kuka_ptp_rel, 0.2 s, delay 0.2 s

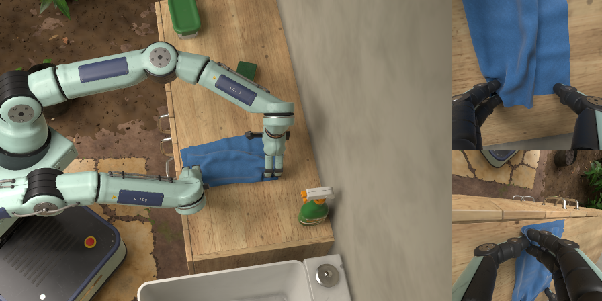R joints -48 93 -25 34 -113 -81 95, 521 403 848, -27 41 -87, -64 59 49, 0, tips 0 -6 173, 15 9 176, -15 8 176. L joints 53 68 62 50 -107 99 -88, 652 625 845, -2 2 -100, -64 77 3, 101, tips 0 63 177, 15 -61 178, -15 -60 178. Torso joints 532. Camera 1002 -119 2509, -25 36 -90, 81 59 1

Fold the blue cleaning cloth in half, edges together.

R: PTP_REL {A1 0.04, A2 0.06, A3 0.01, A4 -0.14, A5 0.00, A6 -0.07, A7 0.07}
L: PTP_REL {A1 -0.24, A2 0.06, A3 -0.04, A4 0.16, A5 -0.11, A6 -0.50, A7 0.01}
L: GRIP(81.2)
L: SET_thumb({thumb_x 0.0, thumb_y -2.7, thumb_z 0.0})
L: SET_index({index_x 0.0, index_y 3.2, index_z 0.9})
L: SET_middle({middle_x 0.0, middle_y 3.0, middle_z 0.8})
